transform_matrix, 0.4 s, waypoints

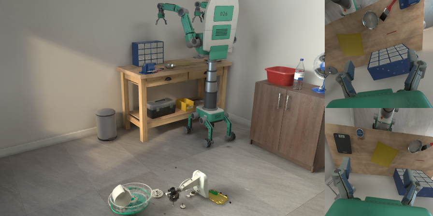R 401 -31 1428, 0 -1 -100, 0 100 -1, 116. L 498 434 1409, 0 -1 -100, 0 100 -1, 116. Base. Camera -2692 2115 1594, 83 -44 -33, -47 -88 0
right matrix: -1.000 0.000 -0.002 0.401 0.000 1.000 -0.006 -0.031 0.002 -0.006 -1.000 1.428; gripper: 0.116
left matrix: -1.000 0.000 -0.004 0.498 0.000 1.000 -0.006 0.434 0.004 -0.006 -1.000 1.409; gripper: 0.116
base: 0.000 0.000 0.000

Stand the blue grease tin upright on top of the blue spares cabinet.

right matrix: -1.000 0.000 -0.001 0.400 0.000 1.000 -0.002 -0.035 0.001 -0.002 -1.000 1.429
left matrix: -1.000 0.000 -0.002 0.497 0.000 1.000 -0.002 0.430 0.002 -0.002 -1.000 1.410
base: 0.011 0.030 -0.021
